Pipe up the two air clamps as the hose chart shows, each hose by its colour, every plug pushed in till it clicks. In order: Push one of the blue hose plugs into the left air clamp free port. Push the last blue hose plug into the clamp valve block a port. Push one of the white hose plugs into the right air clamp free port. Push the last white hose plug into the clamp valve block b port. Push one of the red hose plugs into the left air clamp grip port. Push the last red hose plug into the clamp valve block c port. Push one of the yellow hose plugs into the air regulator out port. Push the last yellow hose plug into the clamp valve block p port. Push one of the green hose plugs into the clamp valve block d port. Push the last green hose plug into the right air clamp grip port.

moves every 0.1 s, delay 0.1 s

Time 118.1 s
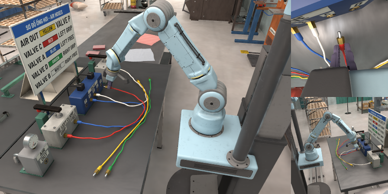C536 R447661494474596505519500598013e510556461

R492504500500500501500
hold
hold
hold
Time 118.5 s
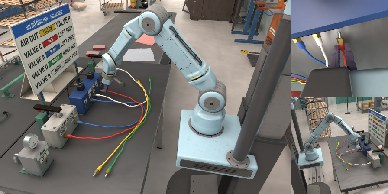C536 R444663494473596505519500598013e509557462

hold
hold
hold
hold
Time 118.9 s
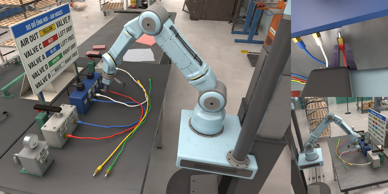C536 R444663494473596505519500598013e509557462

hold
hold
hold
hold
R496500501
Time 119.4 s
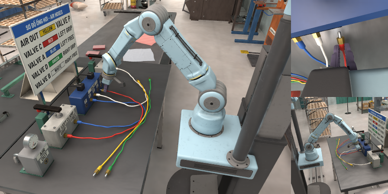C536 R444663494473596505519500598013e509557462

R492500502500499499500
R490500502e492506496
R491500502
R491500502
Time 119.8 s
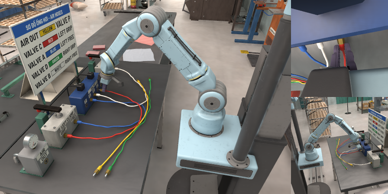C536 R441663495474596505518500598013e506559461

R490500502
R488500503
R488499503
R489500503
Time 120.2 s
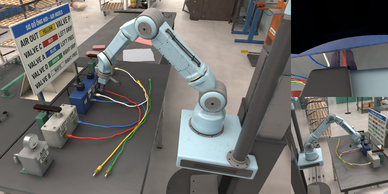C536 R438663495475597505519500598013e504561461

hold
hold
R496500501
R500500500
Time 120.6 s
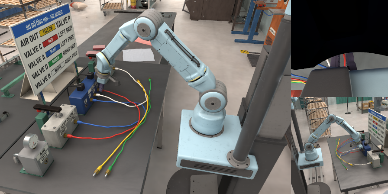C536 R438663495476597505519500598013e504561460

R501501500
hold
hold
R500501500
R499501500499500500514
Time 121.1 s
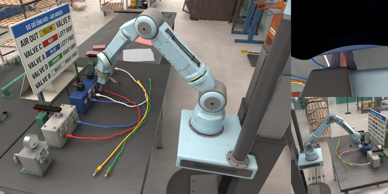C536 R438663495474596505518500598013e505561461

hold
R499500501
hold
hold
